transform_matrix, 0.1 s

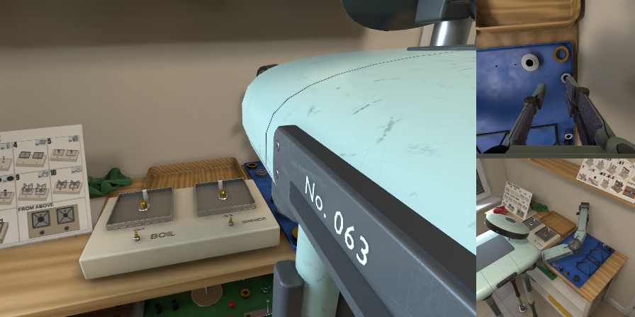R 828 -9 115, 7 1 -100, 100 -3 7, 35. Base. Camera -74 233 443, 91 -13 -39, -15 -99 -4
matrix: 0.031 0.997 0.074 0.828 0.999 -0.032 0.006 -0.009 0.009 0.074 -0.997 0.115; gripper: 0.035
base: 0.000 0.000 0.000

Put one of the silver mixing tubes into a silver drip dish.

matrix: -0.047 0.995 0.087 0.854 0.999 0.047 0.001 -0.014 -0.003 0.086 -0.996 0.083
